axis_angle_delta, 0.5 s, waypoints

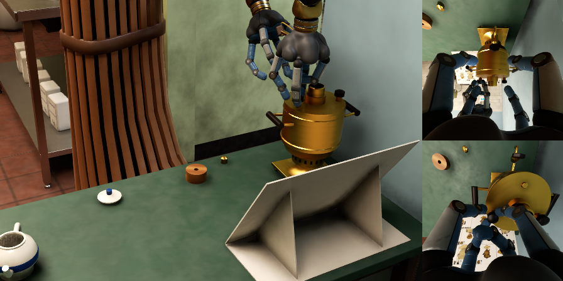R 685 -64 273, 0 0 -100, 93 38 0, 0, tips 0 -30 178, 20 1 180, 0 -26 113, -22 2 181. L 527 81 268, 66 -32 -68, -14 84 -53, 95, tips 0 57 179, 57 0 178, 0 -57 179, -57 0 179. Base. Camera 1418 -1290 908, -56 67 -48, 76 65 3

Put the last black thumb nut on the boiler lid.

right position: 0.0 -0.1 -0.1; rotation: -0.06 0.04 1.00 0.2; gripper: 0.0; thumb: 0.0 0.0 0.0; index: 0.7 0.0 0.0; middle: 0.0 0.0 0.1; ring: -0.7 0.0 0.0
left position: 0.0 0.0 0.0; thumb: 0.0 0.0 0.0; index: 0.0 0.0 0.0; middle: 0.0 -0.1 0.0; ring: 0.0 0.0 0.0
base: 0.0 0.0 0.0
